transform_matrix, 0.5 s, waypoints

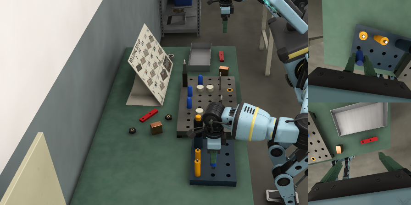R 389 -403 236, 0 1 -100, -1 -100 -1, 110. L 462 513 122, 0 0 -100, 0 -100 0, 24. Base. Camera 493 1579 1165, 13 -80 -59, -99 -11 -7
right matrix: 1.000 -0.007 0.000 0.389 -0.007 -1.000 0.005 -0.403 0.000 -0.005 -1.000 0.236; gripper: 0.110
left matrix: 1.000 0.003 0.002 0.462 0.003 -1.000 -0.004 0.513 0.002 0.004 -1.000 0.122; gripper: 0.024
base: 0.000 0.000 0.000

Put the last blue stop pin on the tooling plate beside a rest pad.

left matrix: 1.000 0.002 0.000 0.456 0.002 -1.000 -0.001 0.414 0.000 0.001 -1.000 0.172; gripper: 0.015
